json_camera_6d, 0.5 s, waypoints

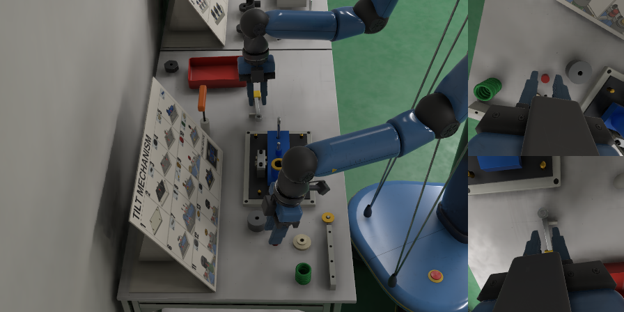R 64 -153 1817, 5 81 59, -100 7 -1, 24. L 90 174 1522, -20 70 68, -22 -71 67, 30. Base. Camera 1286, -4 -67 -74
{"right": {"position": [0.064, -0.153, 1.817], "rotation": [0.054, 0.587, -0.808, -0.997, 0.074, -0.014], "gripper": 0.024}, "left": {"position": [0.090, 0.174, 1.522], "rotation": [-0.956, 0.013, -0.294, -0.215, -0.713, 0.668], "gripper": 0.030}, "base": [0.000, 0.000, 0.000]}

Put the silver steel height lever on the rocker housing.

{"right": {"position": [0.062, -0.141, 1.830], "rotation": [0.071, 0.586, -0.807, -0.996, 0.086, -0.025], "gripper": 0.024}, "left": {"position": [0.090, 0.174, 1.522], "rotation": [-0.956, 0.013, -0.294, -0.215, -0.712, 0.668], "gripper": 0.030}, "base": [0.000, 0.000, 0.000]}
